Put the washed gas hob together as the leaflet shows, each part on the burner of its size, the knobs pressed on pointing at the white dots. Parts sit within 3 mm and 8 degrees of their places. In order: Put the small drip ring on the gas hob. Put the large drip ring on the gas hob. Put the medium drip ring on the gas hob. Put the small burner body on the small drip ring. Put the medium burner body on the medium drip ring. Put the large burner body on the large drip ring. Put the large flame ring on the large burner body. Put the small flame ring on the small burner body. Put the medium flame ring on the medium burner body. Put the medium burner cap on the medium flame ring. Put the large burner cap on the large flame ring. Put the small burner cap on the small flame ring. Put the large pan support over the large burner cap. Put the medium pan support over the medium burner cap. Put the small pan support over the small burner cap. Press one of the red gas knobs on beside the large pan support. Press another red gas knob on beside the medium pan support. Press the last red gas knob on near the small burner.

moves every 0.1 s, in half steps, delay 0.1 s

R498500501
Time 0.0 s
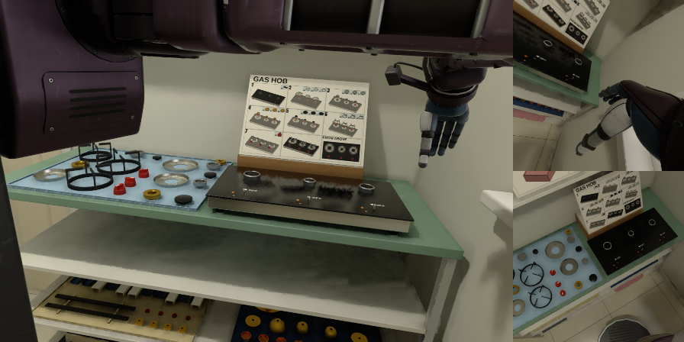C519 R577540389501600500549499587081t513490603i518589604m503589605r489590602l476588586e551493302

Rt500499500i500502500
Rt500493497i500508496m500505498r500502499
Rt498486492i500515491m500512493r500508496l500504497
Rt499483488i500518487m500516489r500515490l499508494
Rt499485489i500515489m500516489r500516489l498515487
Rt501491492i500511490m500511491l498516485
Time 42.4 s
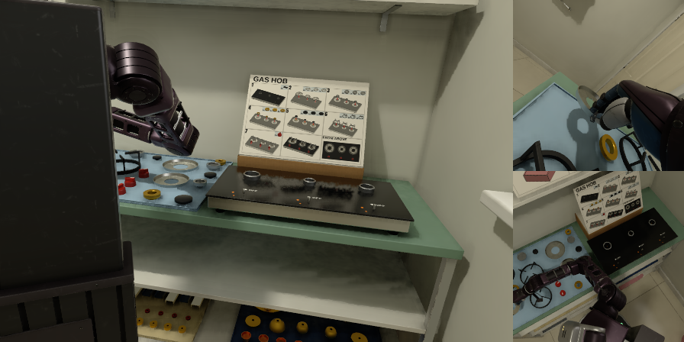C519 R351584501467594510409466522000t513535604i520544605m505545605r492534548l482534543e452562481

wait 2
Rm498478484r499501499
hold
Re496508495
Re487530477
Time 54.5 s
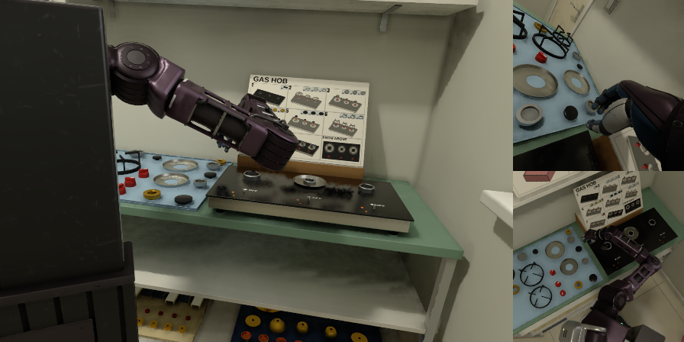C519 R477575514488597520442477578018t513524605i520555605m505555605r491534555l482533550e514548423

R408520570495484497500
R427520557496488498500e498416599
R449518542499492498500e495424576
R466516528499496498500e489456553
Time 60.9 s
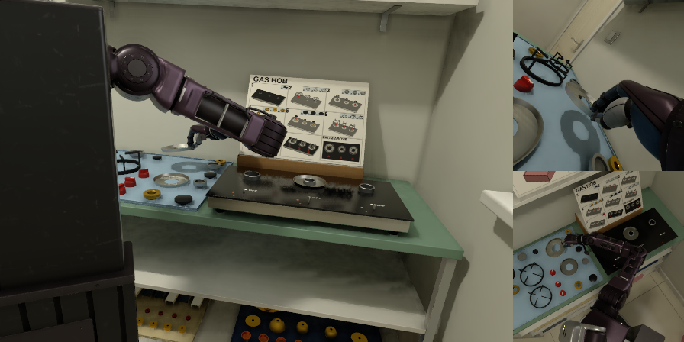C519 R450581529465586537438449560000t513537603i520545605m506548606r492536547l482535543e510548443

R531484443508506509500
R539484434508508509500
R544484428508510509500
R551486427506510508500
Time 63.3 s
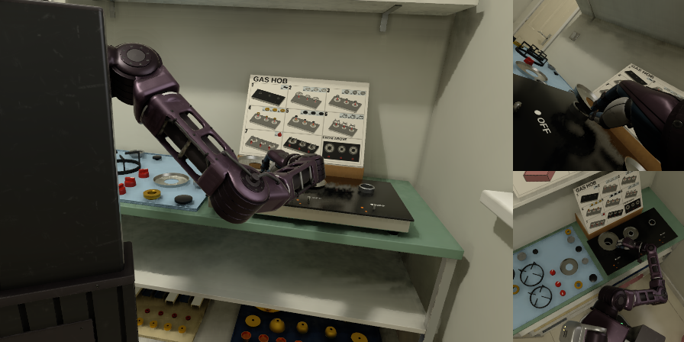C519 R513583481468575558466434567000t516536604i520546606m505545604r492536547l482535543e498563390

R500504500
Re504494499
hold
hold
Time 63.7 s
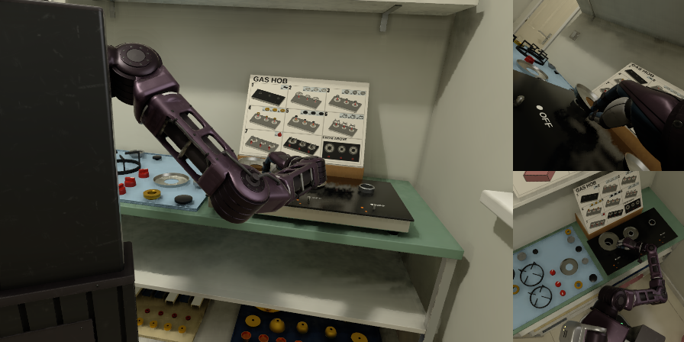C519 R514584480469575558466434567000t515536604i520546606m505545604r492536547l482535543e498563390

Rt502537475
R497498503
hold
R495498504
hold
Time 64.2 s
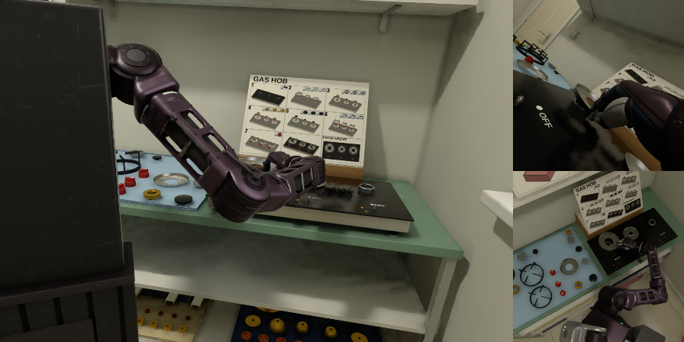C519 R514584480469575558466434567000t515536604i520546606m505545604r492536547l482535543e498563390

R497498503
hold
Rt501537475m498479484
hold
R494498499500502497500
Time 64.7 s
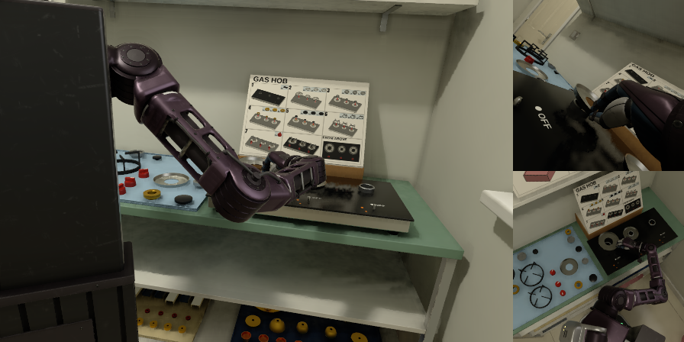C519 R514584481469575558466434567000t515536604i520546606m505545604r492536547l482535543e498563390

R489498499499504496500
R482500497496504493500
R478500495495506491500
R478502492494506489500
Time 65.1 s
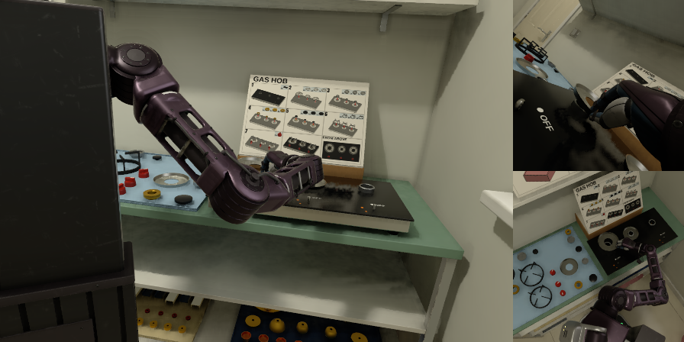C519 R512584481472577558465436568000t514536604i520546606m505545604r492536547l482535543e497563388

R478500492496506488500
R479502494497504490500
R483504495496504493500
R490504498t500536475i494476486
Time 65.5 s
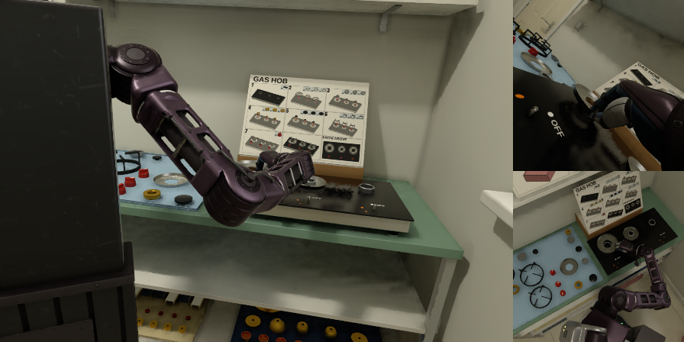C519 R509585479479580556464441572000t514536604i520546606m505545604r492536547l482535543e495561384

hold
hold
hold
hold
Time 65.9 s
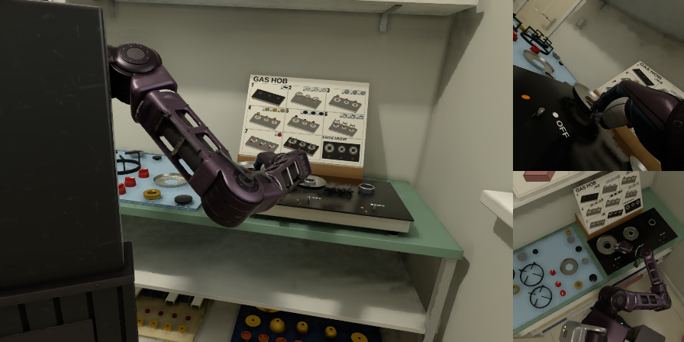C519 R508586479481581555463442573000t513536604i520546605m505545604r492536547l482535543e495561382

hold
R497500500
hold
Ri494479487m498477483
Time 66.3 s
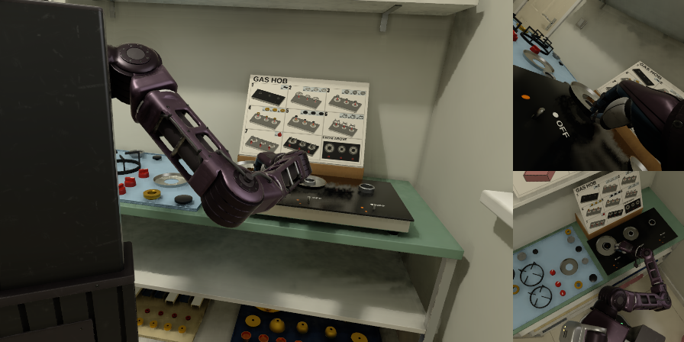C519 R508586479481581555463442573000t512536604i520545605m505546605r492536547l482535543e495561382

hold
Rt505537476i494480488
Rt510536477i495482490
Rt518533480i497489494m498476482
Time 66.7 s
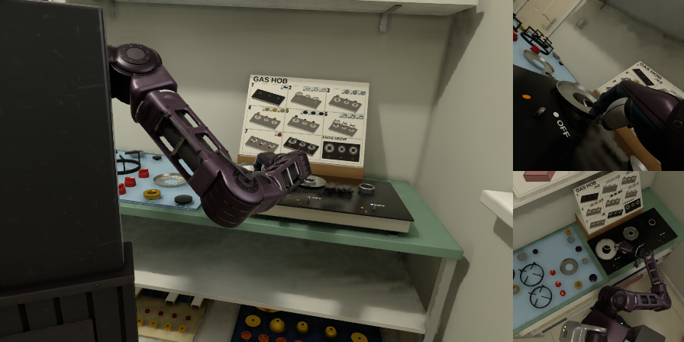C519 R508586478481581555463442573000t501539601i519537602m506546604r492536547l482535543e495561382

Rt521533476i498491494m498480487
Rt517523482i500499500m499486492
hold
Rm498484490
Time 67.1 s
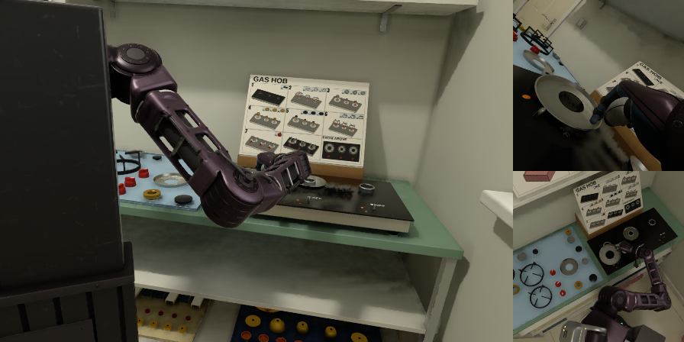C519 R508586478481581555464442573000t501552595i515526595m505542602r492536547l482535543e495561382

Rt517522483i499499499
Ri499498499
hold
Ri500499500
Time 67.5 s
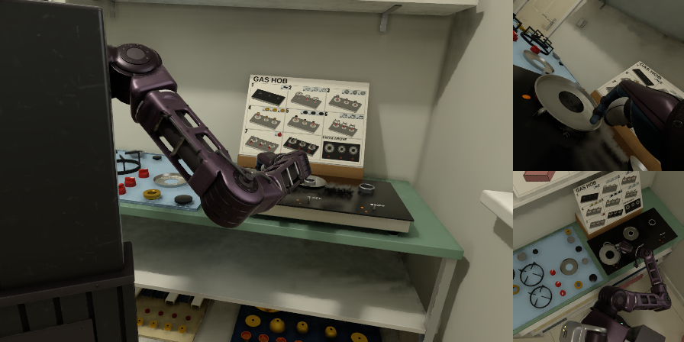C519 R508586478481581555463442573000t501553595i515526596m506542603r492536547l482535543e495561382

hold
Ri500499499
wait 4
R496484501499502498500e502498499
R494470502495504497500e500496497
R489458509488512494500e506488495
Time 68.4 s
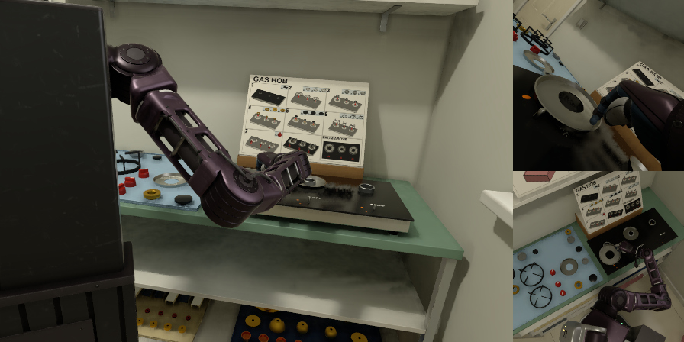C519 R508585478481581555464442573000t501553595i515525595m506542603r492536547l482535543e495561382

R487458516481518495500t516521484e516476495
R485464523477522493500t514513492i501505503m498489493r500500501l500500501e523470499
R485474525475524495500t510495503i503516508m499498499r500499503l501498505e526472507
R485482525475526495500t508474508i505523508m500512502r500499505e524482517
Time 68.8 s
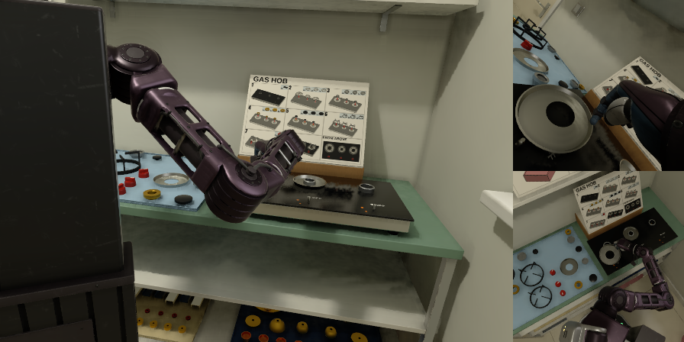C519 R507578481489588547470452582000t501553595i515526596m506542603r492536547l482535543e497557381

R485486525475528497500t507472508i504522506m500512502r500499504l501498505e521496526
R485488525475528497500t508475508i501517503l500499503e516508539
R486494527473528499500t509485505m499506501r500500502e515520550
R486496527473528499500t505494502i500504501l500500501e514522558
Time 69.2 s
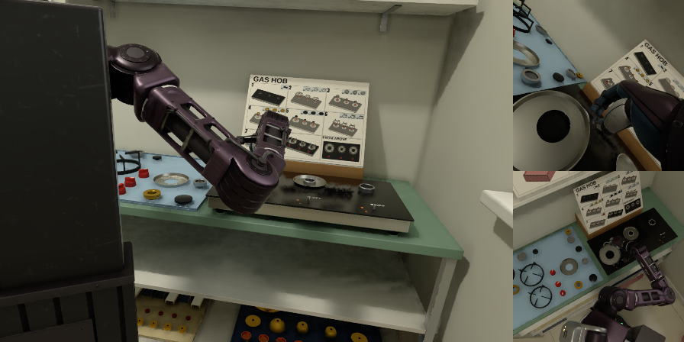C519 R504576485499594533484468593011t508529603i520551605m506553605r492534552l482533548e501556386

R487498526474530500500r500500502l500500501
R489498524476530502500
R491500523476530502500e537474555
R489502524474528503500r500500501e544456554
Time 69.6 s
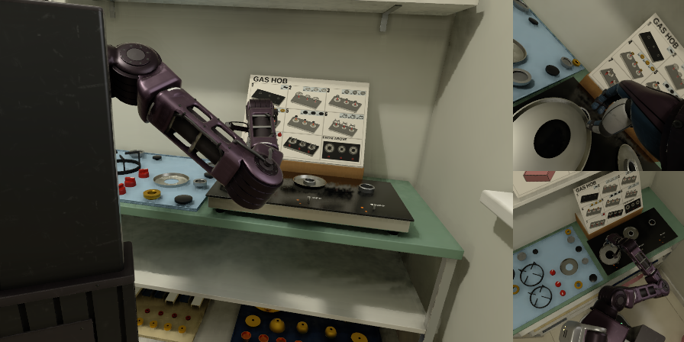C519 R503576490503599516503484599020t512523605i520555606m505555605r492534554l482533550e505558396

R489506524475528505500r500499501e544446554
R491510523480526504500e536450551
R492516519483522504500
R494520512488516502500
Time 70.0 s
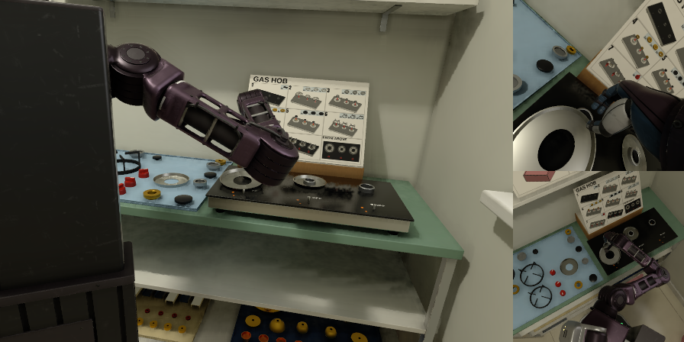C519 R502577494502600500521500598020t512523605i520555606m505555605r492534555l482533550e512549407

R496522508494510502500
hold
R496506501
hold
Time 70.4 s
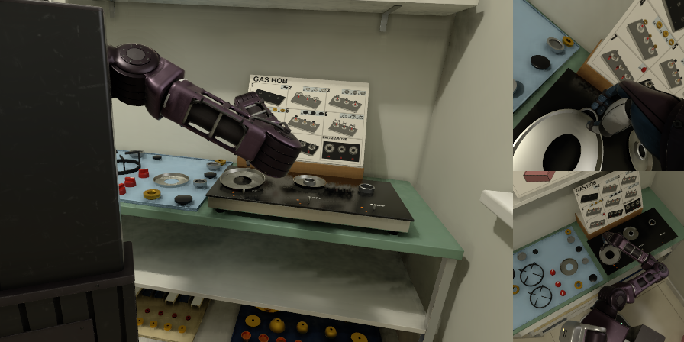C519 R501581496500600494529506596020t512523605i520555606m505555605r492534555l482533550e514548411

hold
hold
R498504501t500501500i500499500m500499500
R498510501498500501500
R498516501
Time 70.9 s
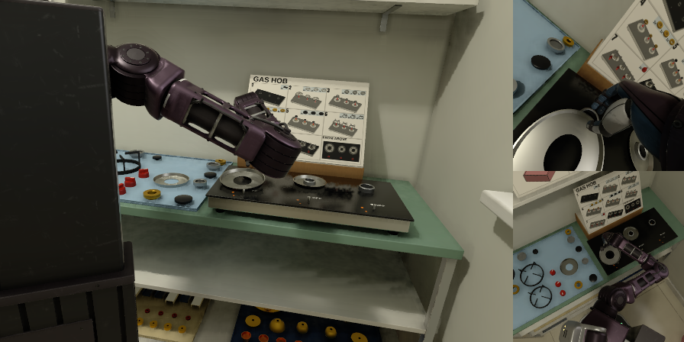C519 R501581496500600494528505596020t512523605i520555606m505555605r492534555l482533550e514548410

R496518501
R496518501
R497516500
R497514500
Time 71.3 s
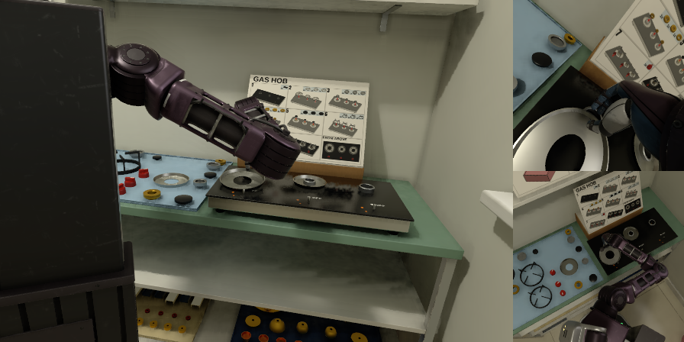C519 R501584496499600494528506596018t513524605i520554606m505555605r492534555l482533550e513549410

R498512501
Re503494500
hold
hold
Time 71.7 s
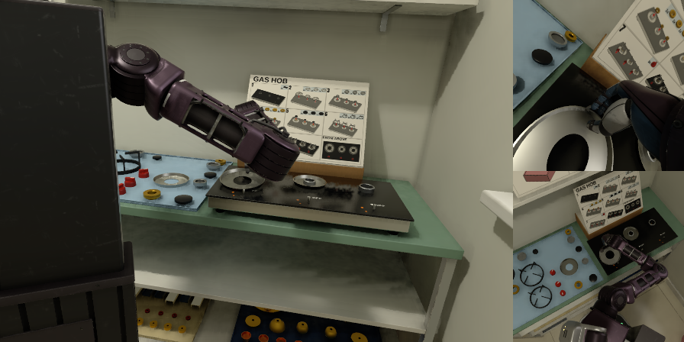C519 R501587496499600494529506596018t513524605i520554606m505555605r492534555l482533550e513549410

hold
Rt500506500i500494500m500495500
hold
Rt500506500i500494500m500495500
Rt500506500i500494500m500495500
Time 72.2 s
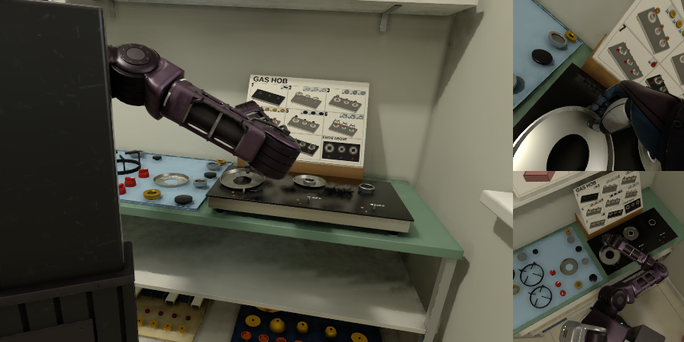C519 R501587496499600494528506596011t513527605i520550606m505551606r492534555l482533550e513549410

Rt500506500i500494500m500495500
Rt500507500i500494500m500495500
Rt500506499i499497499
R497502500t501509497i498494498m500497498r500500499
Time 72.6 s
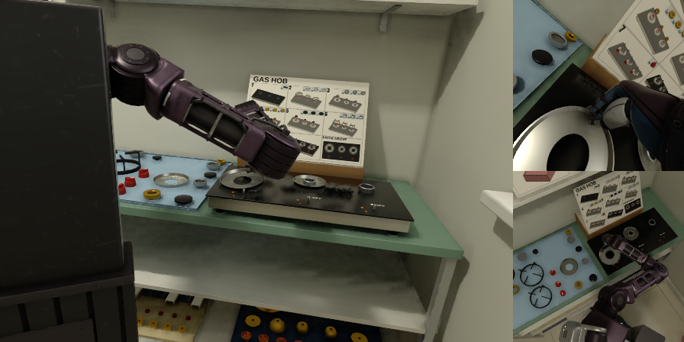C519 R501586496499600494528506596002t513531606i521546607m505546606r492534555l482533550e513549410

Rt502515493i498493496m500495496r500500498l500500498
Rt502520491i498492496m500493495r500500497l501500498
hold
Ri497490496m499492496r500500498l501500498
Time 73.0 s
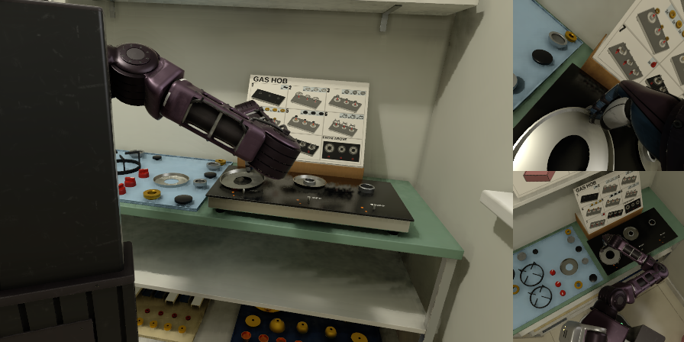C519 R501587496499600494528506596000t513534604i520544606m506545605r492534554l482533548e513549410

R500498503502500499500i497489496r500500498
R499492506504500499500t502518493r500500498l500500498
R503486510507500496500
R504484515510500497500r500500498l500500498
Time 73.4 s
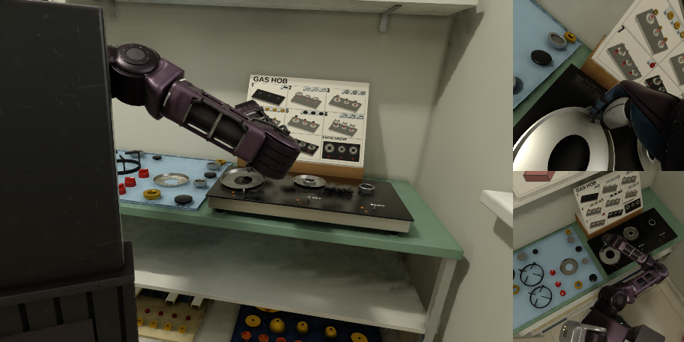C519 R501586497499600495528505596000t512534604i520544606m505545605r492533551l483533546e513549410

R508486519510500497500
R509488524509500498500
R511490527507500496500r500501498l500501499
R511492527
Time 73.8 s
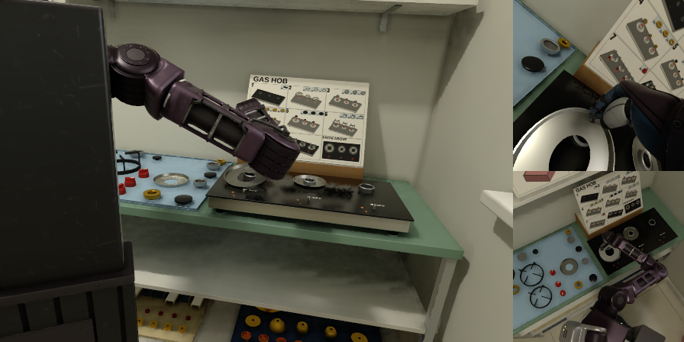C519 R503583500501600501528499596000t512534605i520544606m505545605r492533549l483533545e513549411

R510494528503500497500
R509498526503500497500
R509500526
R509500524
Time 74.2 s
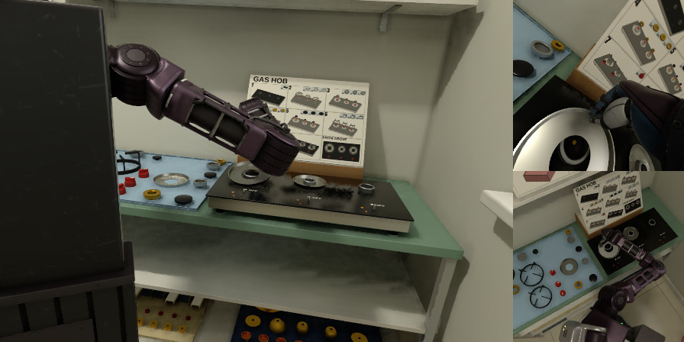C519 R506583506503600503529496596000t512534605i520544606m505545605r492534548l482534544e514549415

R506498521
R504500515
R500500510
R499500506
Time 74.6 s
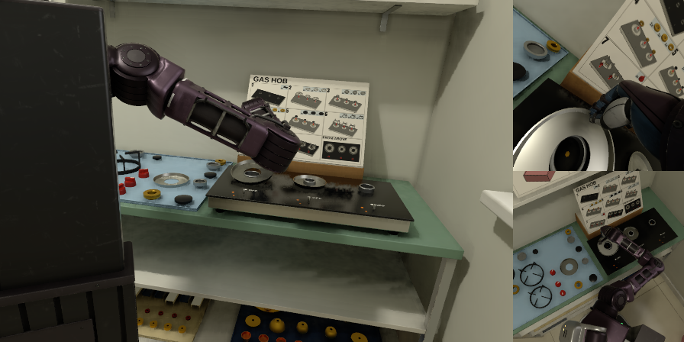C519 R507583509503600503529496596000t512534605i520544606m505545605r492534548l482534544e514548418

hold
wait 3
R497498503
R498502504498500501500
R498506504497500503500
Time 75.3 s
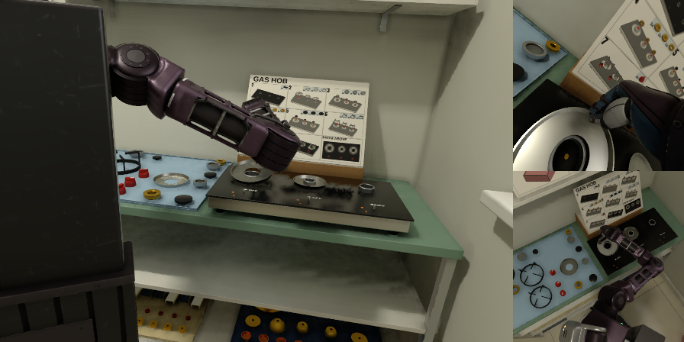C519 R507583510503600503529496596000t512534605i520544606m505545605r492534548l482534544e514548419

R499510506495500504500
R499512506494500502500
R499512506
R500514503496500501500
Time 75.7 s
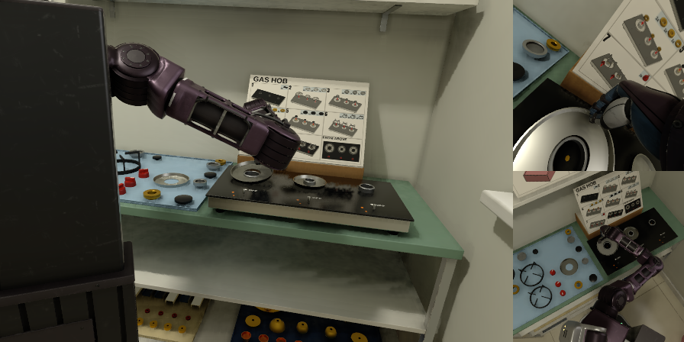C519 R507585511501600501529499596000t512534605i520544606m505544605r492534548l482534544e514547420

R500514503495500504500
R500512503495500504500
R498512504494500502500
R498512504496500501500
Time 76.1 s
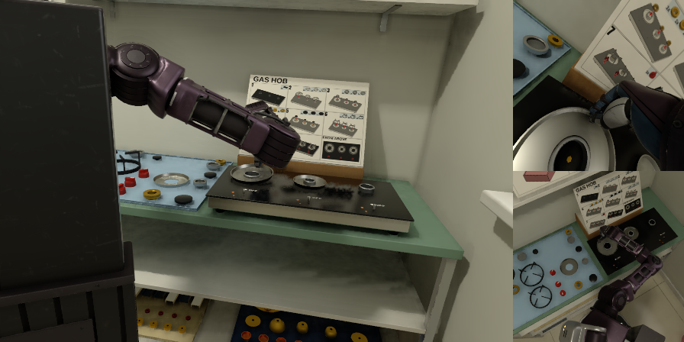C519 R508587511499600497529503596000t512534605i520544606m505545605r492534548l482534544e515547422

R500512503496500501500
R500512503497500503500
R500508503
hold
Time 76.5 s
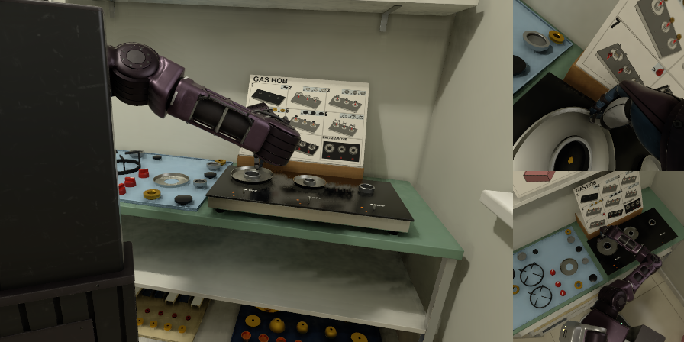C519 R508590511497600494529507596000t512534605i520544606m505545605r492534548l482534544e515546424

hold
hold
R498500501499500498500t501509497i499495498m500496498
Rt500501500i500499500m500499500
Rt500498500i500502500m500502500
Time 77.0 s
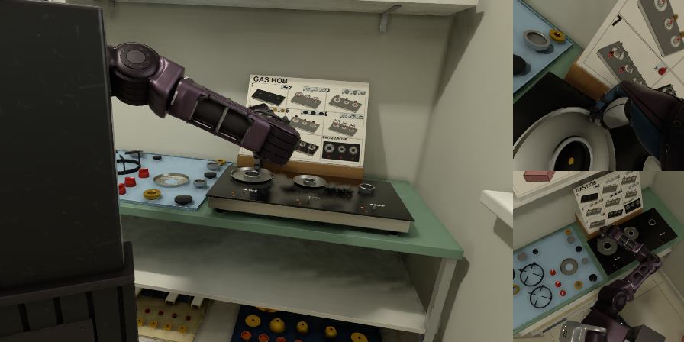C519 R508590511497600493529507596000t513534605i520544606m505545605r492534548l482534544e515546424

Rt500496500i500504500m500504500
Rt500491499i500511499m500510499r500500502l500500501
Rt500492499i500512499m500507500r500498502l500500503
Rt500495499i500511499r500499505l500499503
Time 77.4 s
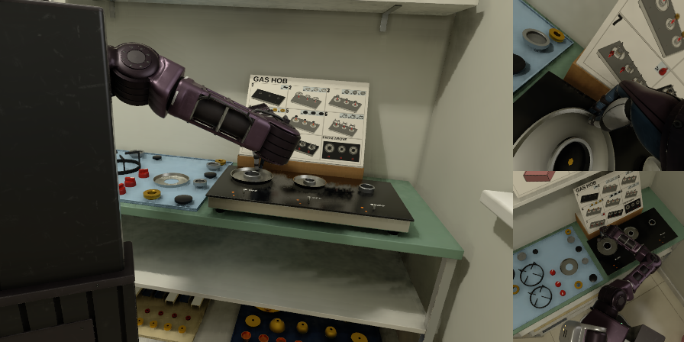C519 R508590511497600493529508595006t513529605i520547607m506549605r492534548l482534544e515546424

Rt500499500i500503499r500500503l500500501
Ri500498500r500500502l500499502
R498498501r500500502l500499502
R498496501t500499500i500499500m500501500
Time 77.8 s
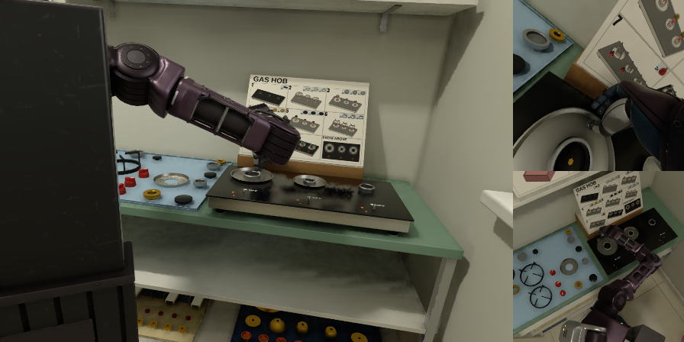C519 R508590511497600493529508596017t512525604i520555605m506554605r492533552l482533547e515546424

R497492500t500499500
R497486500503500500500r499501502l500501502
R499480498506500498500
R497474497510500497500
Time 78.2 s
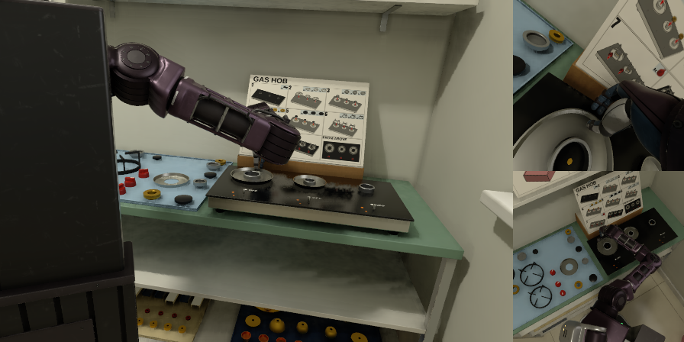C519 R508589512497600493529507596018t512524604i520554605m506555605r492533554l482532549e515546424

R496472495512500496500
R495476494510500497500
R497486497e501498489
hold
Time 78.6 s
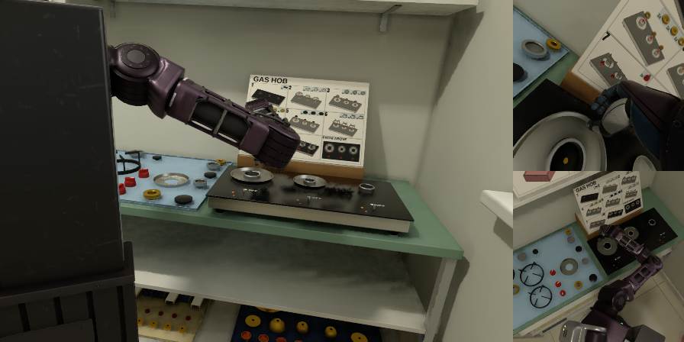C519 R508584511500600500529500596018t512524604i520554605m506555605r491534556l482533550e514547421

hold
hold
R493492498504496499500
R489486496507492496500
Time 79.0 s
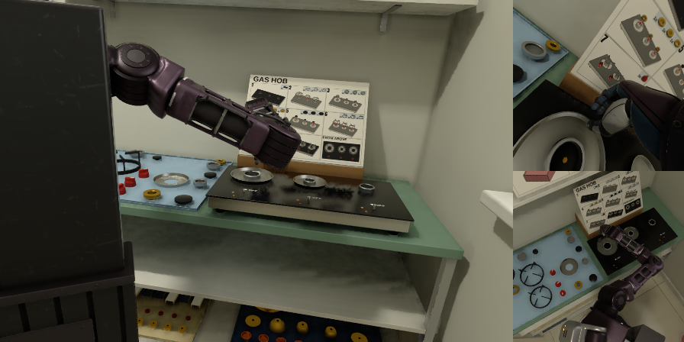C519 R508584511500600501529499596018t512524604i520554605m506555605r491534556l482533550e515547421

R481480492509486495500
R471478490509482495500
R458476490510474497500
R447478489510470497500
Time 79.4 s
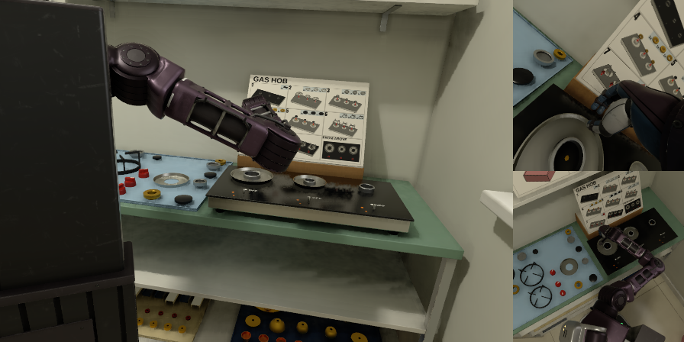C519 R504580510502600507519492598018t512524604i520554605m506555605r491534556l482533550e514547418

R437482487510466497500
R433488485507464499500
R429492486506462501500e494512492
R426496485503462500500
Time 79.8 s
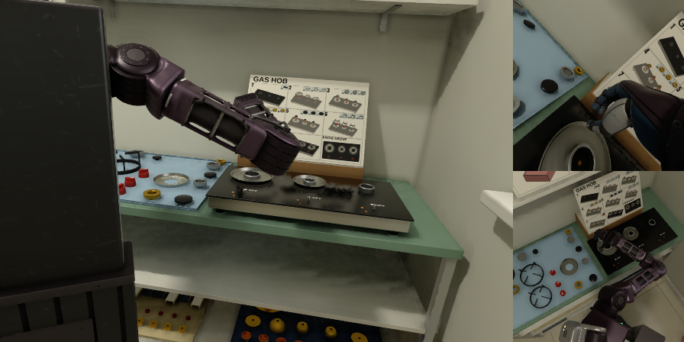C519 R492577507501599514496486599018t512524604i520554605m506555605r491534556l482533550e514548414

R422500486503462500500
R419502486500462500500
R417506487500462500500
R413508488500462500500
